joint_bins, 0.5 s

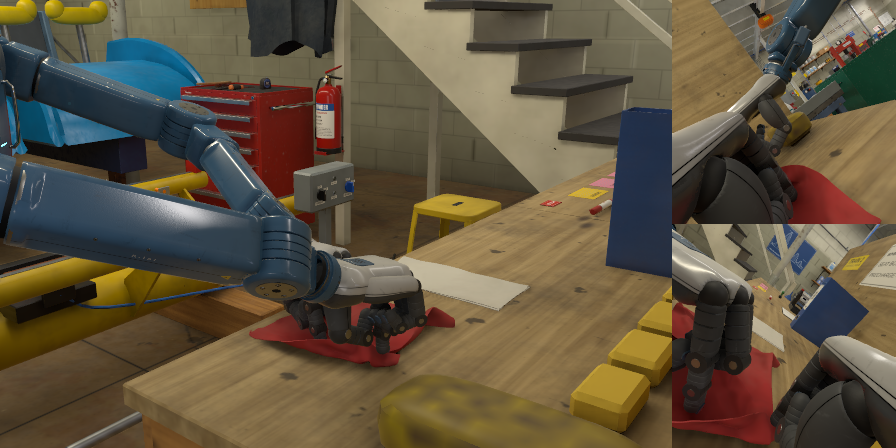R joints 78 66 -97 80 139 -23 -60, 847 -465 893, 28 21 -94, 76 55 35, 0, tips 30 63 114, 24 68 177, 9 62 106, -14 57 94, -32 55 85. L joints 70 1 -97 68 26 -5 49, 763 -392 875, 23 -54 -81, -32 74 -59, 0, tips 30 -63 114, 24 -69 177, 9 -62 105, -14 -57 94, -31 -55 85. Torso joints 379. Camera 681 -1382 1345, 10 96 -28, 99 -11 -1

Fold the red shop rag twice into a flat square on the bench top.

120 125 134 123 132 127 121 0 128 128 128 128 128 128 128 128 128 128 128 128 128 128 128 128 128 127 127 128 129 128 0 128 128 128 128 128 128 128 128 128 128 128 128 128 128 128 128
